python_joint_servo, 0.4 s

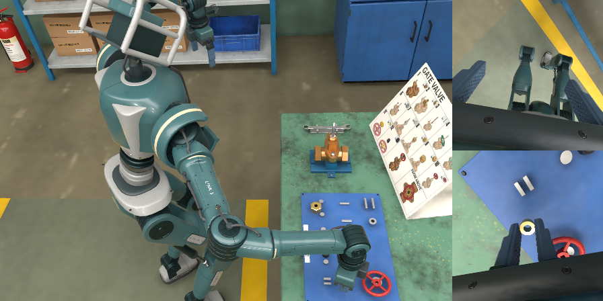R joints 104 107 -114 81 -92 78 -149, 236 -675 43, 0 0 -100, 83 55 0, 20. L joints 111 48 -79 126 -63 103 -98, 314 161 287, 0 0 -100, 0 -100 0, 110. Torso joints 371. Base. Camera -250 -1054 1196, 31 62 -72, 84 -53 -9
right.servo_j([1.810, 1.869, -1.995, 1.406, -1.610, 1.370, -2.600])
right.gripper.move(0.020)
left.servo_j([1.933, 0.838, -1.377, 2.194, -1.094, 1.791, -1.706])
left.gripper.move(0.110)
torso.move(0.371)
base.move(0.000, 0.000, 0.000)

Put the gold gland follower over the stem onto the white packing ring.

right.servo_j([1.848, 1.857, -1.941, 1.546, -1.647, 1.468, -2.448])
right.gripper.move(0.012)
left.servo_j([1.929, 0.839, -1.380, 2.198, -1.100, 1.787, -1.706])
torso.move(0.373)
